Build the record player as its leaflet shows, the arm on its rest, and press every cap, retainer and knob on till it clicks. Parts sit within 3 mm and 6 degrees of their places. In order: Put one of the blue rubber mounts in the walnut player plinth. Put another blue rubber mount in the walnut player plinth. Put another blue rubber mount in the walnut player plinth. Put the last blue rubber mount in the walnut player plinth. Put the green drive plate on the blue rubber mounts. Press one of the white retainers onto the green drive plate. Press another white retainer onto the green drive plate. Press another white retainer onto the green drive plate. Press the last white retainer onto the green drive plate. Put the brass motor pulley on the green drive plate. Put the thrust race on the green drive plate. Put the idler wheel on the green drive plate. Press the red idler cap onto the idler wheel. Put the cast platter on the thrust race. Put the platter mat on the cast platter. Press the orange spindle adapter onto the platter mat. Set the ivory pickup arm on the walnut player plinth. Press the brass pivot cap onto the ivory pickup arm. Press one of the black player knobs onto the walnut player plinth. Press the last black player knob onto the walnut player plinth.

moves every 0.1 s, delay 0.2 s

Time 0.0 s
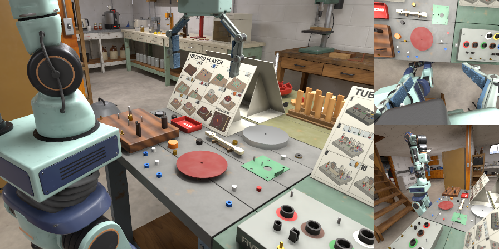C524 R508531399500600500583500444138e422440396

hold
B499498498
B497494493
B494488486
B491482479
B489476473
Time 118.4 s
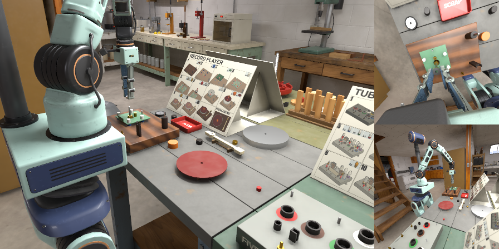C524 R441578514500600500561500421023e452454446

R499518500
R499518500
R500518500
R500517500
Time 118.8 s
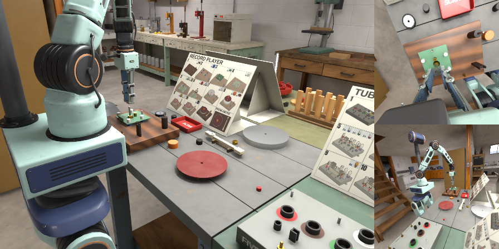C524 R441584514500600500561500421023e453456449

R500520500
R501522500
R500519500
R500512500
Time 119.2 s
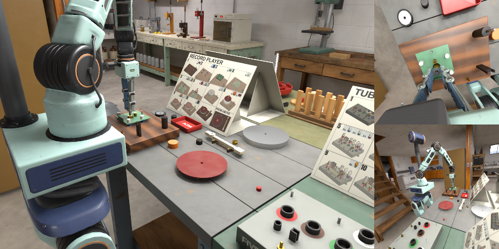C524 R441593514500600500561500421023e453459454

R500505499
hold
R500501500
hold
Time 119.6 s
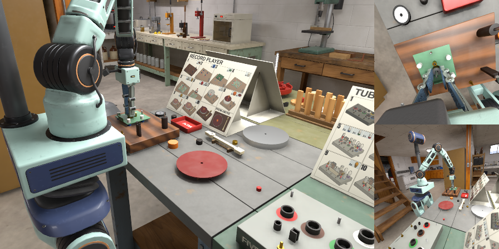C524 R441597514500600500561500421023e453462457

R500501500500500500514
hold
hold
hold
R500499500
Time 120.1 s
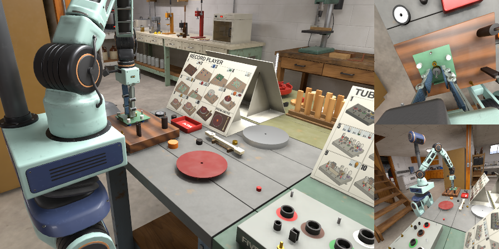C524 R441598514500600500561500421030e453462457

R500493500
R501484501
R505472507
R510466515499500500514
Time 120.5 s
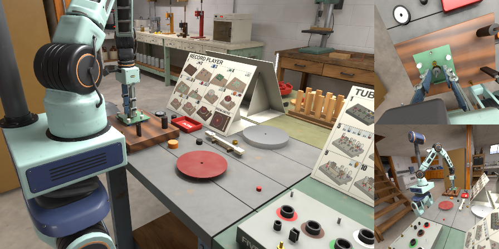C524 R441596514500600500561500421037e453462456

R519476528
R527494539500500500528
R531511542
R530521541e519534530
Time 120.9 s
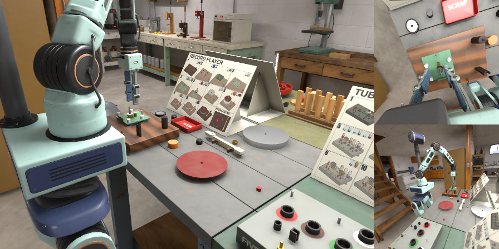C524 R444585518500600500561500421043e455460453

R529527540
R528529539
R526530537
R523528533
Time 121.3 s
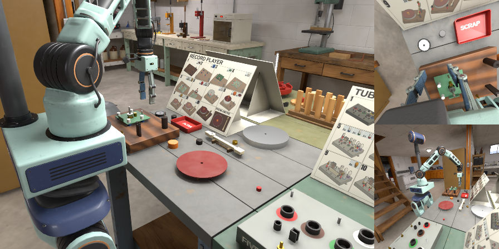C524 R458591539499600499561500421066e462474466

R517521524
R511512515
R505505508
hold
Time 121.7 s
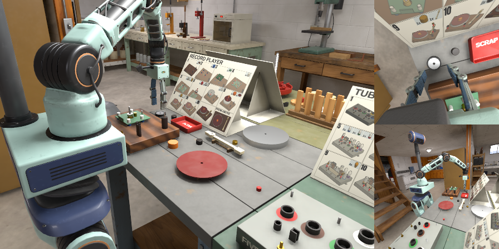C524 R467603552499600499561500421066e465491476

hold
R500500500
hold
hold
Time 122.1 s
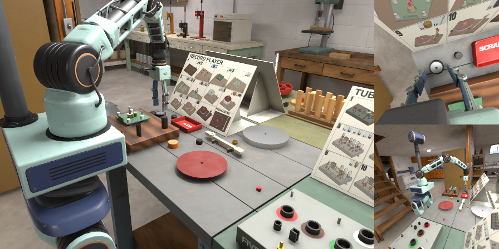C524 R469604554500600500561500421066e465493477

R500504500
R500509500
R499514500
R499517500
R499515500
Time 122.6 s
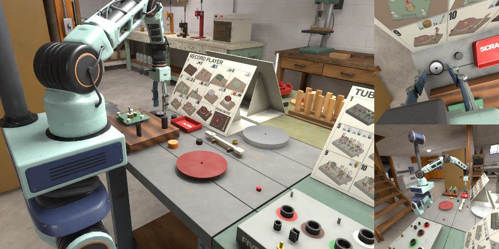C524 R469606554500600500561500421066e465494478

R500510501
R500505500
hold
R500500500
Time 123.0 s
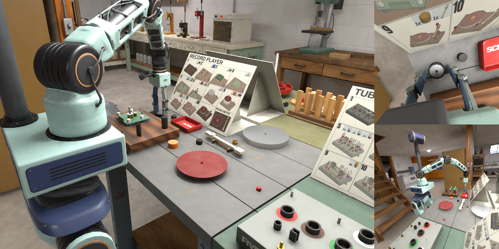C524 R468612555500600500561500421066e465498479

R500500500500500500496
hold
hold
hold
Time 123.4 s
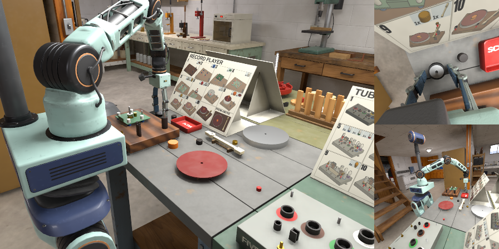C524 R468612554500600500561500421065e465498479

R500500500500500500460
R500500500500500500460
R500500500500500500460
R500500500500500500490
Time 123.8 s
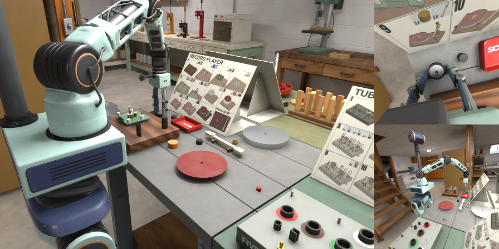C524 R468612554500600500561500421057e465498479

R500500500500500500490
R500500500500500500490
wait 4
R500495499
R499488497
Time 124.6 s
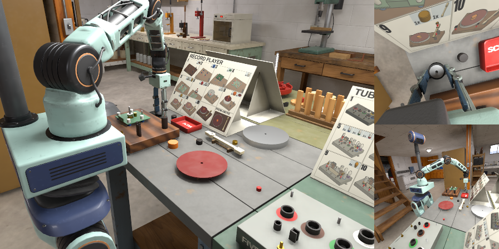C524 R468612554500600500561500421050e465498479

R494479489
R489474480
R484471471
R482472466e497462476
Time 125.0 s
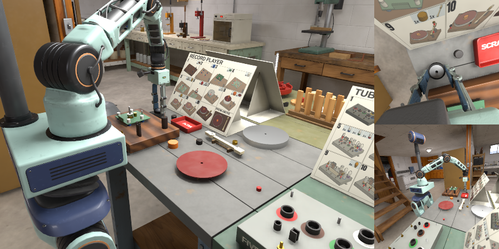C524 R467606551500600501561500421050e465493477

R481474463
R480476462498500501500
R480480464
R483485468
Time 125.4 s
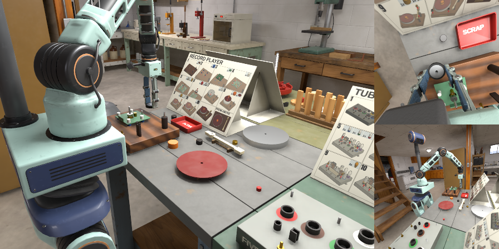C524 R459594536500600501561501421050e463475466

R488492477
R492496485
hold
R499500499
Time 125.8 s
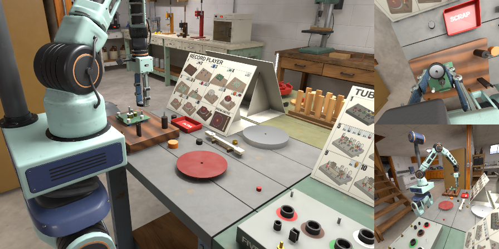C524 R453589524500600500561500421050e459464456

hold
hold
hold
R500505500
R500510500
